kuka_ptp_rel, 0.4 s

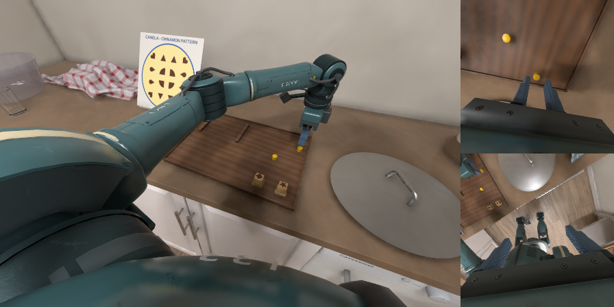R joints 161 28 -116 85 -30 109 -127, 323 -140 1361, 0 0 -100, 0 -100 0, 110. L joints 84 18 -79 58 -100 95 -39, 595 132 975, 0 0 -100, 98 20 0, 29. Torso joints 415. Base. Head 37 44. Camera 95 49 1346, 57 43 -70, 60 -80 0

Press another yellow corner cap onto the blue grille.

L: PTP_REL {A1 -1.41, A2 -0.23, A3 -0.54, A4 -0.28, A5 -0.64, A6 -1.57, A7 -0.03}
